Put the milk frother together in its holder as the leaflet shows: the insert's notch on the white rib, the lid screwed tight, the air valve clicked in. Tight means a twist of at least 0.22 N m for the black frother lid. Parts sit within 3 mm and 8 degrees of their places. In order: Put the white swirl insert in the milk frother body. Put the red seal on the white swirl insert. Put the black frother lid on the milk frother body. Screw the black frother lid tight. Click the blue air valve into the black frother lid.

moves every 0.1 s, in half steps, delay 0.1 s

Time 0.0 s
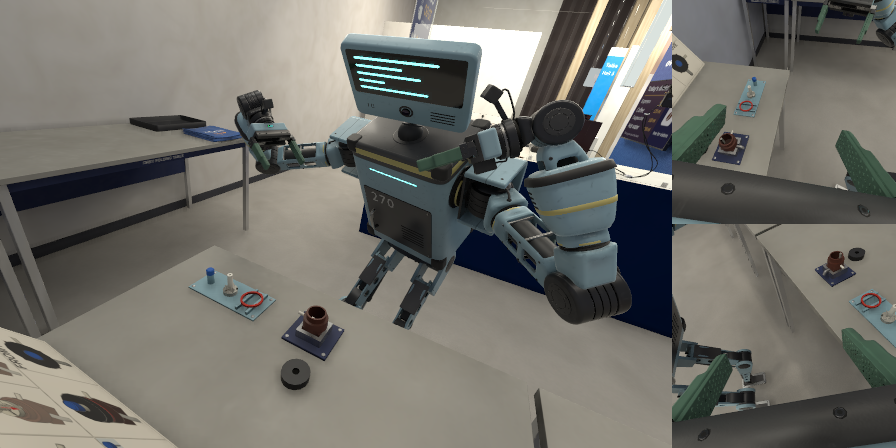C526 R475561458556560443429500430110e447583544 L547536395418551526541519589110e624574358

hold
B503500506
B510499521
B519499538
B525499549
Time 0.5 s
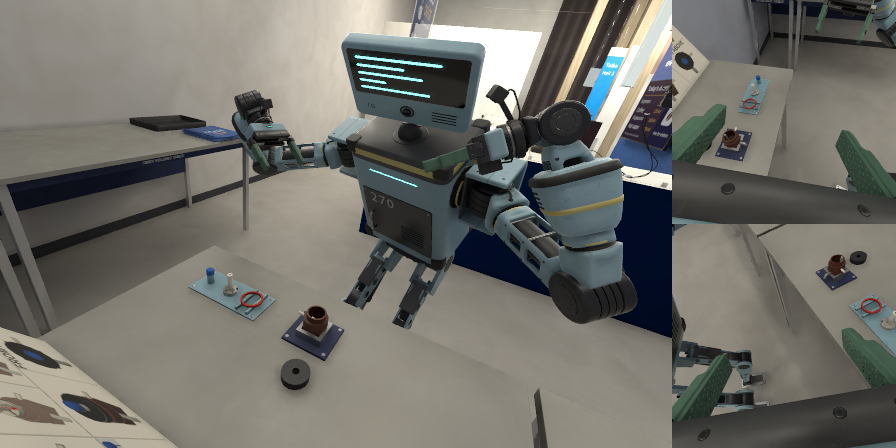C526 R475561453558560445432500427110e444583540 L550536393417551523537519591110e626574358

B526499550
B520499540
B510499521
hold
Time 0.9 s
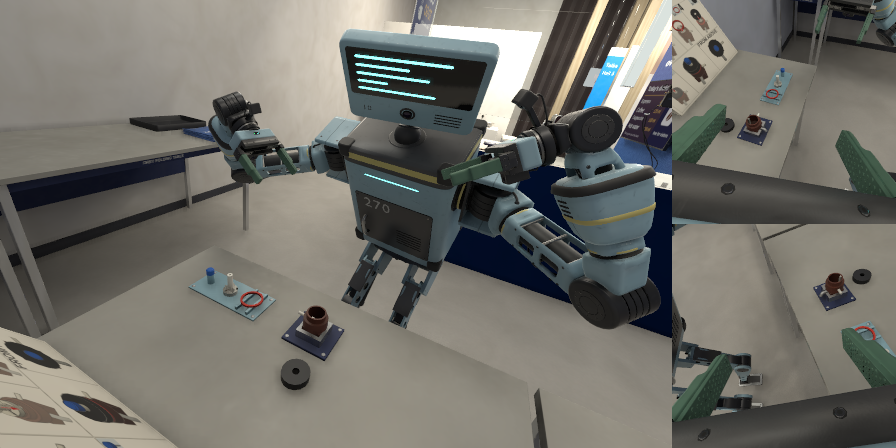C526 R474562431565560454442500418110e432583513 L556536381415551512525519595110e638574359

hold
hold
hold
hold
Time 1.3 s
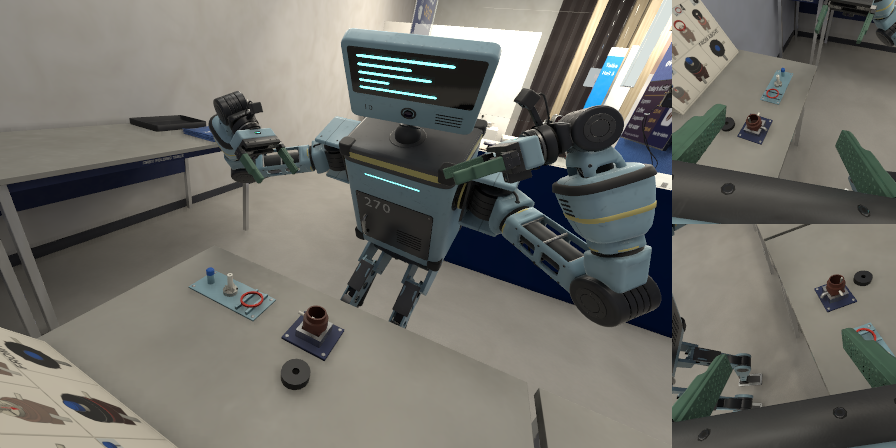C526 R474561432565560454442500419110e432583512 L556536382415551512525519595110e639574359

hold
hold
R492510475507498513460
R483522448516496528460
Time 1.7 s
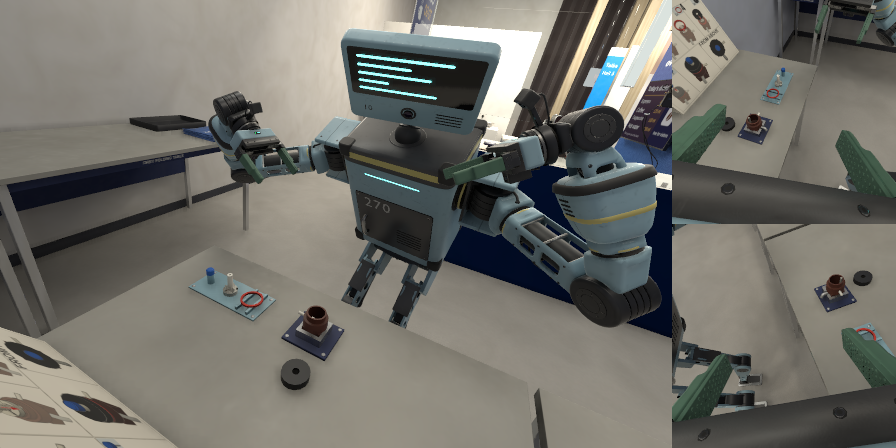C526 R474562431565561454442500419110e432583512 L556536382415551512525519595110e639574359

R474534431530494549460
R468542431538494566460
R467540439540492568460
R467540445537492562500e524436408
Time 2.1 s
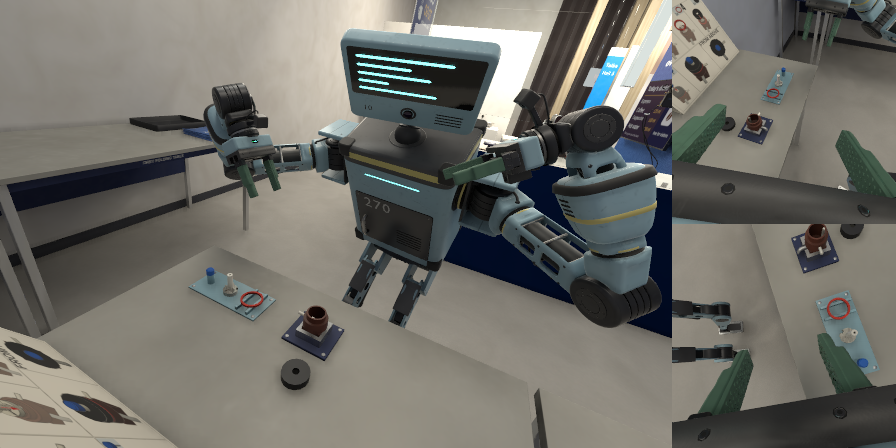C526 R468569417537589474447498415058e432573491 L556536382415551512525519595110e638574359

R465544441529490553500e525428428
R463556422517480534500e523436448
R464572410507474517500e522448458
R465588419505472514500e524464458
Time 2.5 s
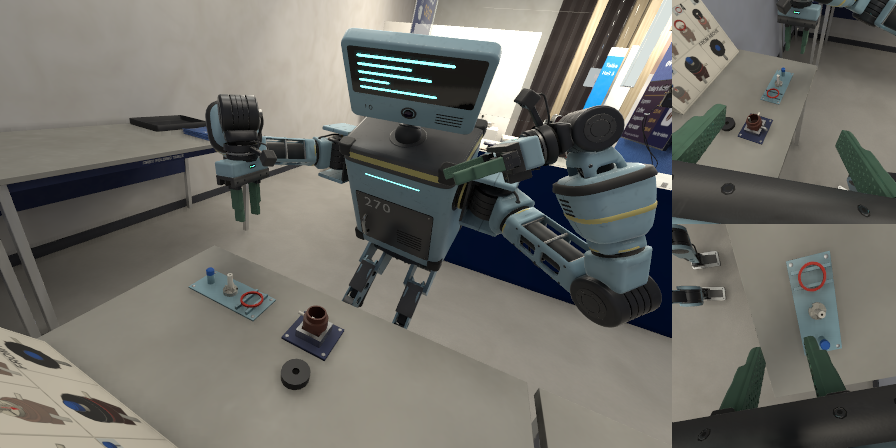C526 R461580402509599495458499409040e437559475 L556536382415551512525519595110e639574359

R470592437507474515500e526490456
R481576464505482511500
R493556487501492506500
R498530498
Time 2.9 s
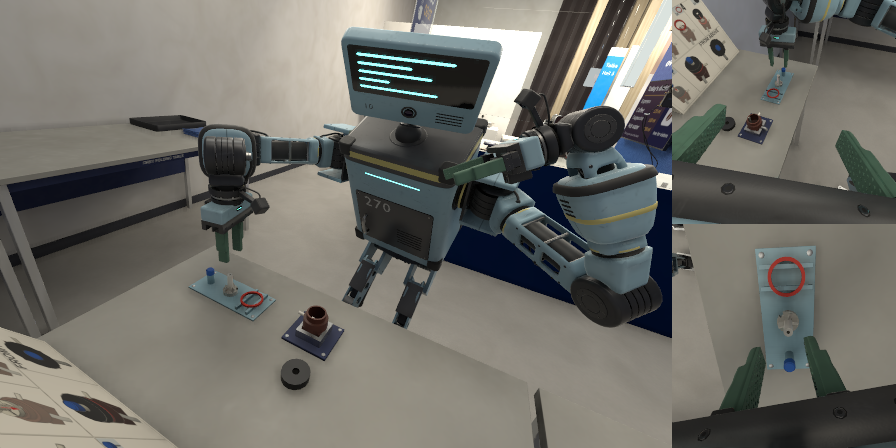C526 R455597391501600501473501404040e442556466 L556536382415551512525519595110e639574359

hold
hold
R498528496500500500488
R497556494
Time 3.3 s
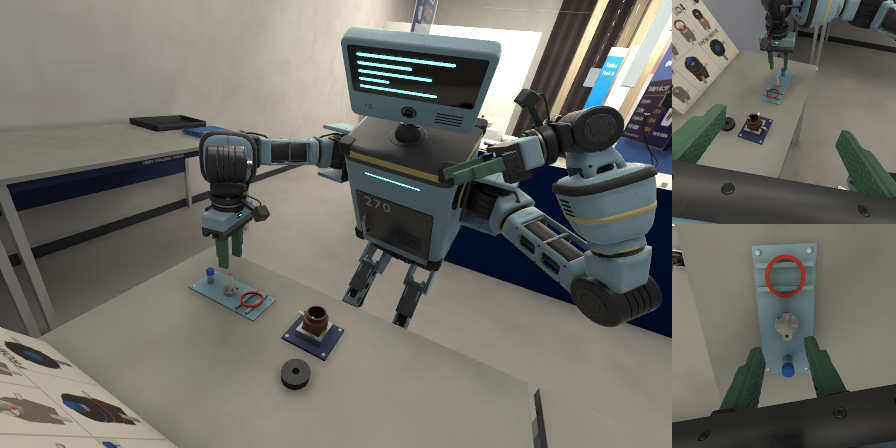C526 R455599391500600500473500404040e442557466 L556536382415551512525519595110e639574359

R498562496500500500500
R500548498
R500528500
hold
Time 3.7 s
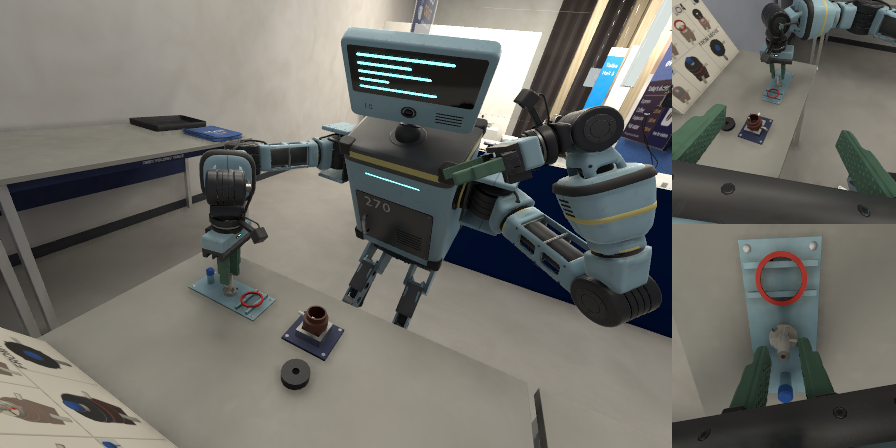C526 R455612390500600500473500404028e442563466 L556536382415551512525519595110e639574359

hold
hold
R500500500500500500481
hold
hold
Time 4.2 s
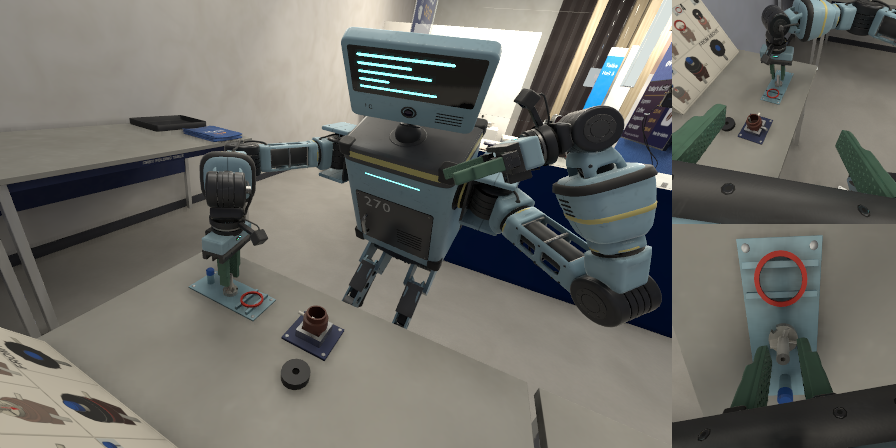C526 R455612390500600500473500404019e442563466 L556536382415551512525519595110e639574359

R500500500500500500497
hold
R500500500500500500497
R504488498500504500500
R508468497500510500500
R521454490500526498500
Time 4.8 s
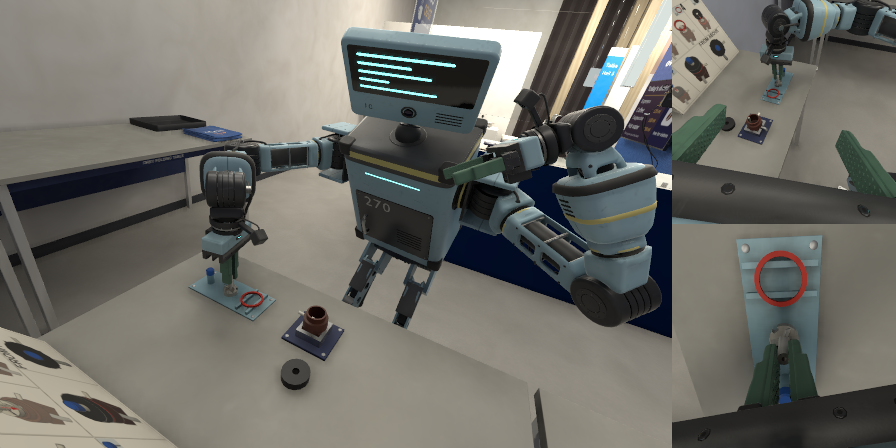C526 R455611390500600500472500404011e442563466 L556536382415551512525519595110e639574359

R540452484500552496500
R554458477501574494500
R561464471499584494500
R565470470499586494500
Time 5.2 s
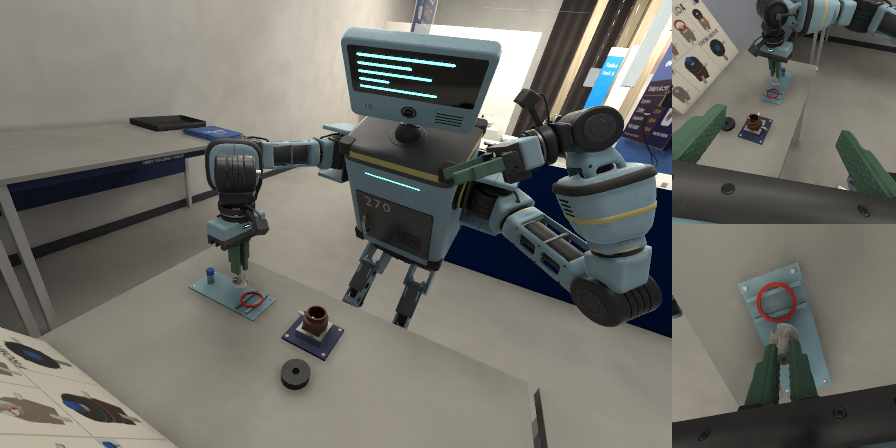C526 R463601387503600499440501420011e445559462 L556536382415551512525519595110e639574359

R567472470497588494500
R567474468497590494500
R565476468494588495500
R567478468494590495500e529480470
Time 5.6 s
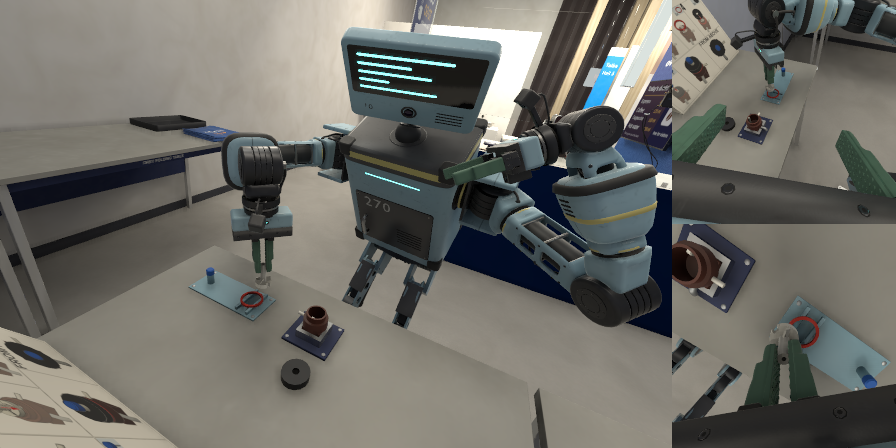C526 R477595380505600494404503472011e451557455 L556536382415551512525519595110e639574359

R567480468494590495500
R565484468494588497500
R565486466492588499500
R563494468494584501500
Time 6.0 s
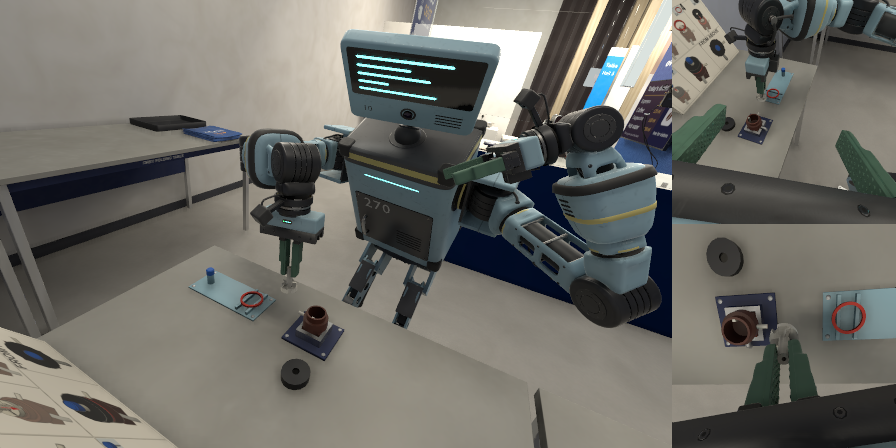C526 R491591373501599487408506538011e458553448 L556536382415551512525519595110e638574359

R561502471496576502500
R550512478496556502500
R530524485496530500500
R513524493498512500500
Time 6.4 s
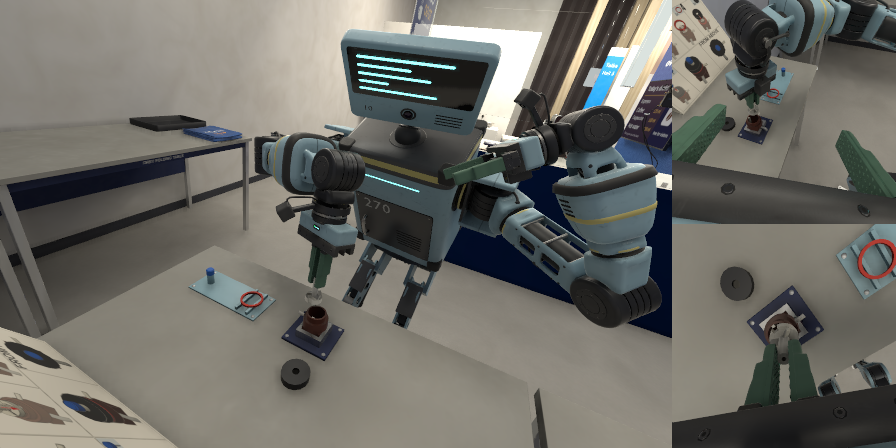C526 R503591367493599485437507577011e469551441 L556536382415551512525519595110e638574359

R502514498
hold
R502500500
hold
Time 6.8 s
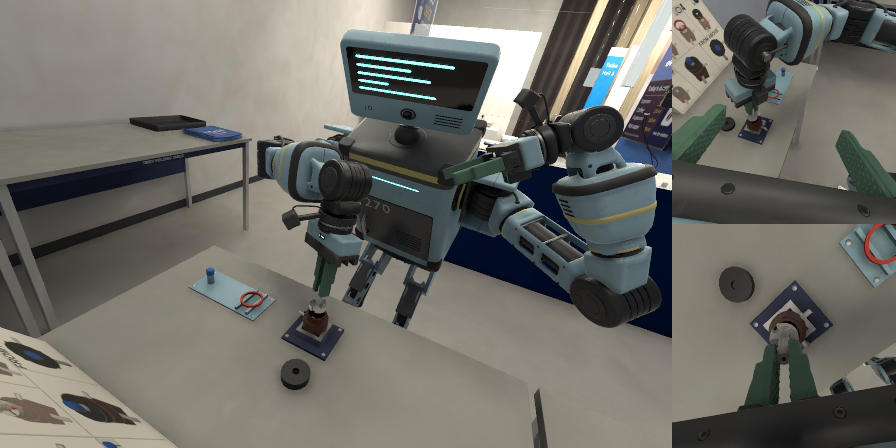C526 R506594366491598484444508583011e470552440 L556536382415551512525519595110e638574359

R500504500
R498510500500496500500
R498514500
R500512500
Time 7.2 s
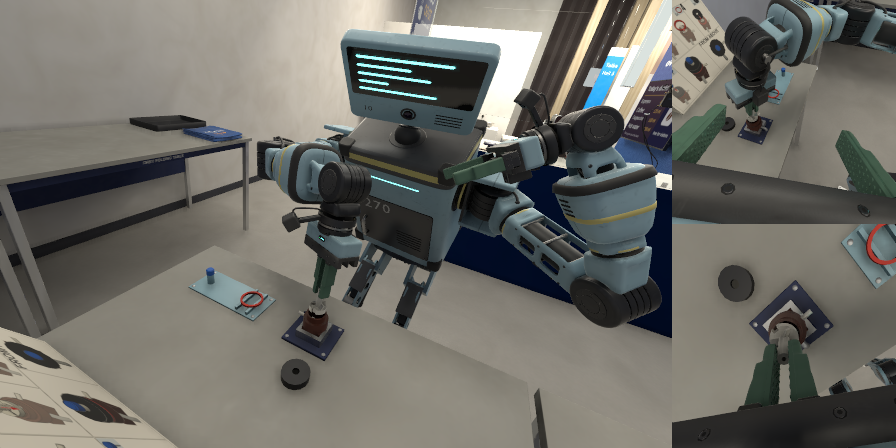C526 R506596366492598484443508582011e470553440 L556536382415551512525519595110e638574359

R502508502502500500500
R502504504
R502502502508500497500
R498504498515500491500
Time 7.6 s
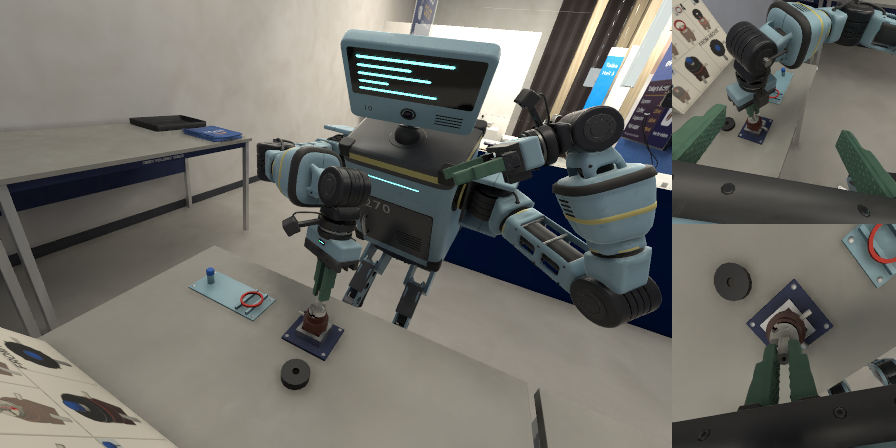C526 R506597366492599485443507582011e470554440 L556536382415551512525519595110e638574359

R497506494519500490500
R497510494519500492500
R498516496513500493500
R500522498
